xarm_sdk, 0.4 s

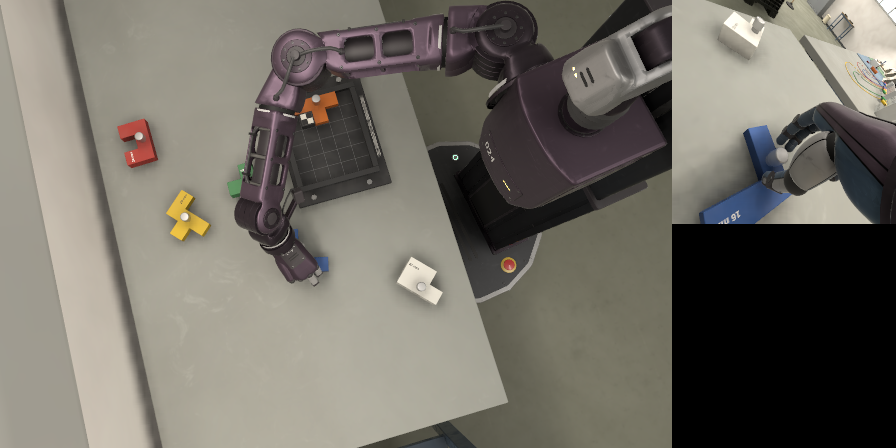R 481 -8 36, 0 0 -100, -26 96 0, 33, tips 13 16 105, 18 62 105, 4 62 105, -7 27 57, -16 28 52. Base. Camera 465 109 1130, -7 -15 -99, -91 40 0
arm.set_servo_cartesian([481.4, -8.0, 36.0, 179.9, 0.2, -164.7])
arm.set_gripper_position(349)
arm.move_thumb(12.6, 16.5, 104.8)
arm.move_index(17.8, 62.2, 105.3)
arm.move_middle(3.5, 62.0, 104.9)
arm.move_ring(-7.5, 27.3, 56.6)
arm.move_little(-16.5, 28.3, 52.2)
base.move(0.0, 0.0, 0.0)

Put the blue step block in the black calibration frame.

arm.set_servo_cartesian([480.5, -8.0, 36.5, 179.9, 0.2, -164.8])
arm.set_gripper_position(245)
arm.move_thumb(12.6, 28.5, 104.8)
arm.move_index(17.8, 57.2, 106.3)
arm.move_middle(2.5, 57.0, 105.9)
arm.move_ring(-7.5, 26.7, 57.1)
arm.move_little(-15.8, 28.4, 52.0)
